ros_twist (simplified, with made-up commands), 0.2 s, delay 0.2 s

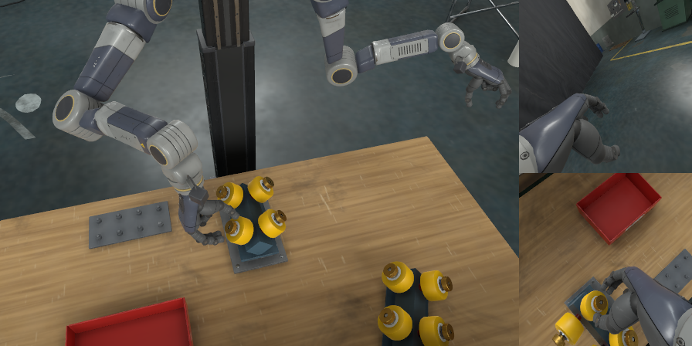R 525 -137 133, 0 70 -71, 27 -68 -68, 44, tips 15 17 124, 24 76 125, 6 76 125, -10 41 66, -21 40 59. L 266 698 80, 19 16 -97, -49 -84 -23, 62, tips 15 -8 124, 24 -85 125, 6 -85 125, -10 -40 67, -21 -39 59. Base. Camera 1009 -188 870, -63 16 -76, 26 97 0

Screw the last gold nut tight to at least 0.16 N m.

right_twist: {linear: {x: -0.022, y: -0.095, z: 0.083}, angular: {x: 0.00, y: 0.00, z: 0.00}}
right_gripper: {position: 0.049}
right_thumb: {thumb_x: 0.000, thumb_y: -0.006, thumb_z: 0.000}
right_index: {index_x: -0.003, index_y: 0.009, index_z: 0.000}
right_middle: {middle_x: 0.000, middle_y: 0.011, middle_z: 0.000}
right_ring: {ring_x: 0.000, ring_y: 0.000, ring_z: 0.000}
right_little: {little_x: 0.000, little_y: 0.000, little_z: 0.000}
left_twist: {linear: {x: 0.000, y: 0.000, z: 0.000}, angular: {x: 0.00, y: 0.00, z: 0.00}}
left_gripper: {position: 0.062}
left_thumb: {thumb_x: 0.000, thumb_y: 0.000, thumb_z: 0.000}
left_index: {index_x: 0.000, index_y: 0.000, index_z: 0.000}
left_middle: {middle_x: 0.000, middle_y: 0.000, middle_z: 0.000}
left_ring: {ring_x: 0.000, ring_y: 0.000, ring_z: 0.000}
left_little: {little_x: 0.000, little_y: 0.000, little_z: 0.000}
cmd_vel: {linear: {x: 0.000, y: 0.000}, angular: {z: 0.00}}
